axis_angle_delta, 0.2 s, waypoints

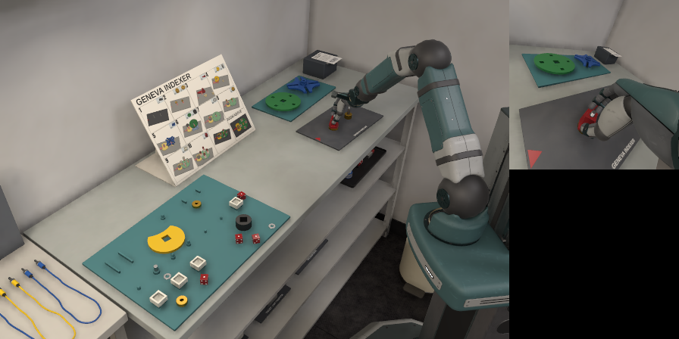R 197 -651 56, 33 -14 -94, -25 -97 5, 32, tips 15 23 124, 21 70 125, 4 70 125. Base. Camera 654 828 960, -9 -80 -60, -99 11 -1

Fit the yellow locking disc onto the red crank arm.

position: -1.0 0.3 5.7; rotation: -0.07 -0.69 0.72 0.2; gripper: 3.2; thumb: 0.0 0.0 0.0; index: 0.0 0.0 0.0; middle: 0.0 0.0 0.0
base: 0.0 0.0 0.1
